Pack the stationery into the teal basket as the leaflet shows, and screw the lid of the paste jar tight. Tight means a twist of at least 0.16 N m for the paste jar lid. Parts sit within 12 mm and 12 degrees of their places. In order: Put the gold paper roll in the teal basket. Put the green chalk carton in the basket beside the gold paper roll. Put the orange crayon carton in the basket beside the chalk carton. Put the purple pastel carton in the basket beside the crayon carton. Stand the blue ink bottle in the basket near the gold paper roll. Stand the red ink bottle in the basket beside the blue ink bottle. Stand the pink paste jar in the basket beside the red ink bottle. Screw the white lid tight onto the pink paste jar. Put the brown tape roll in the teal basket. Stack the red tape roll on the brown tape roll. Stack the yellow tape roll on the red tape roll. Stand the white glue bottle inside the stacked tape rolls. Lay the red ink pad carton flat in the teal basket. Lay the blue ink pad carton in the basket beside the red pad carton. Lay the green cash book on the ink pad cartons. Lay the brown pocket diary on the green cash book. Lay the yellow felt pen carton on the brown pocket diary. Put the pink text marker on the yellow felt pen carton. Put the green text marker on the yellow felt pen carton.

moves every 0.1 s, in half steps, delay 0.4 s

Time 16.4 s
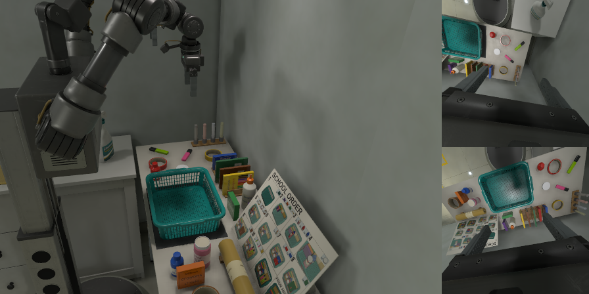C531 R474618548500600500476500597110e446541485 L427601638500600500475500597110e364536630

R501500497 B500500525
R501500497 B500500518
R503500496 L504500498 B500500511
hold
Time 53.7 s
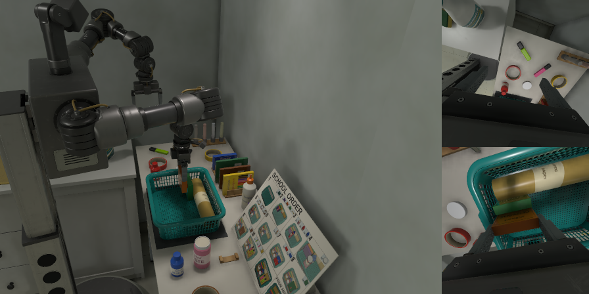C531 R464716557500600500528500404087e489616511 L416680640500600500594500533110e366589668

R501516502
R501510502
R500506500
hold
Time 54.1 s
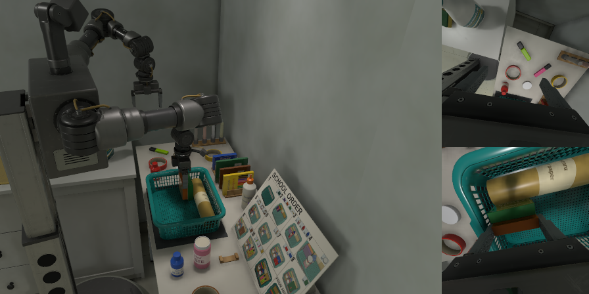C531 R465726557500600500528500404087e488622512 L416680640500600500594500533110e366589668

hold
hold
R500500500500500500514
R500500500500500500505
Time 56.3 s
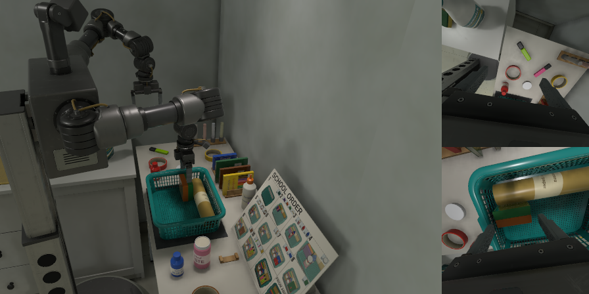C531 R470715556501600499536499407092e489615510 L416680641500600500594500533110e366589668

R600468458492438502500e508466471
R605468460492438502500e510482470
R604468461492438502500e510494475
R603468459490438503500e508500480
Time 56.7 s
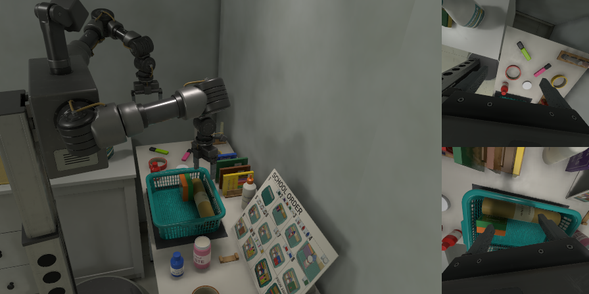C531 R490708548502600494570495429092e493605502 L416680640500600500594500533110e366589668

R596470460491438505500e504500491
R595474461489440505500e500502500
R596480460489440505500e498514510
R595494461489440505500e497528520
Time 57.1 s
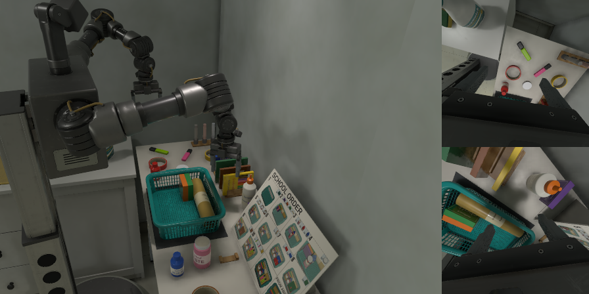C531 R508702541503600491592493461092e494600496 L416680640500600500594500533110e366589668

R583530465492448506500e495556530
R565564474493460504500e497580533
R538586483496476502500e493594526
R517582494e490584521
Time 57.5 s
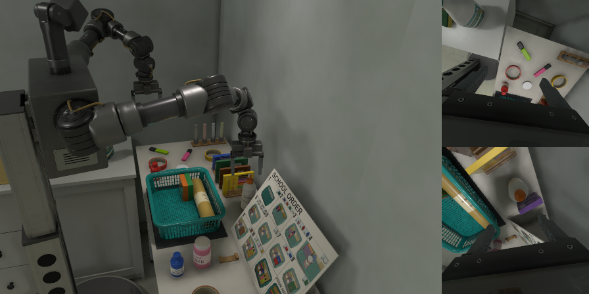C531 R531696532504599485600497508092e495601496 L416680640500600500594500533110e366589668

R504564498499496498500e491564518
R499544503499498498500e488542513
R499520503e496514506
R498508501
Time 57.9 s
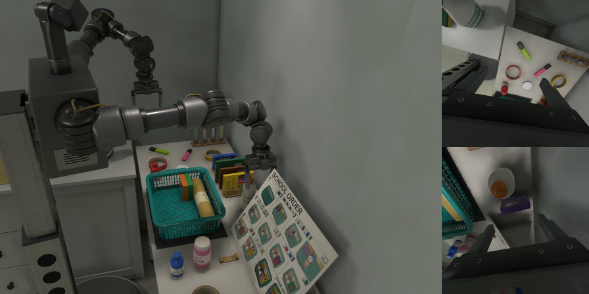C531 R542709527505598482595501532092e494616502 L416680640500600500594500533110e366589668

hold
hold
hold
R500504500500500500510
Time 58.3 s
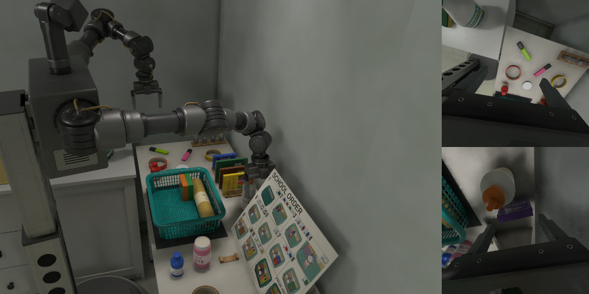C531 R542717527506598482595500533092e492625505 L416680640500600500594500533110e366589668

R500512500
R499524498500498500500
R499534498
R500538496500498500500e488542508
R501538493e487546509
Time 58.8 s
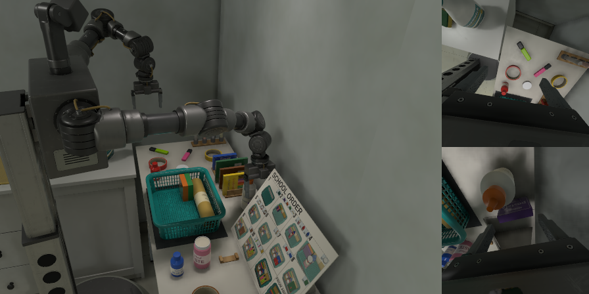C531 R542717527506598482595500533092e492625504 L416680640500600500594500533110e366589668

R503534492e489534505
R502526495e490526507
R501518497e492520506
R502508499e494514505
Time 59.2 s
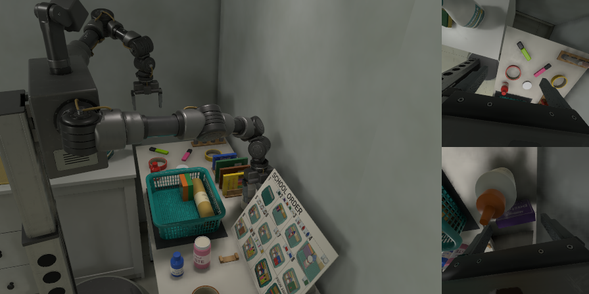C531 R542722527506598482594500534102e490631506 L416680640500600500594500533110e366589668

R502504499
hold
hold
hold
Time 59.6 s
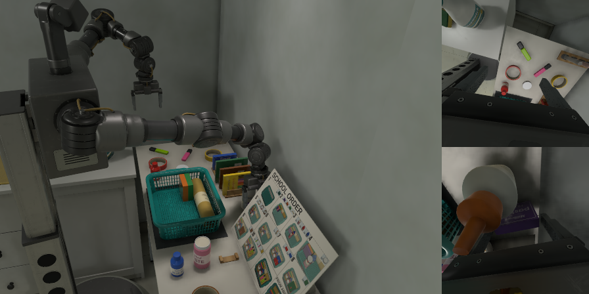C531 R543729526506598482594500534102e488637507 L416680640500600500594500533110e366589668

R500500500500500500474
hold
hold
hold
hold
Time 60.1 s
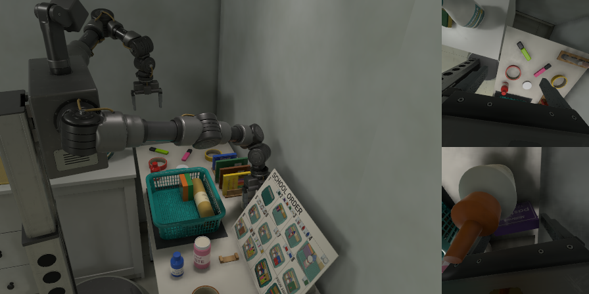C531 R543729526506598482594500534102e488638508 L416680640500600500594500533110e366589668

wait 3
R499494498
R499486498
R500464500
R501442502
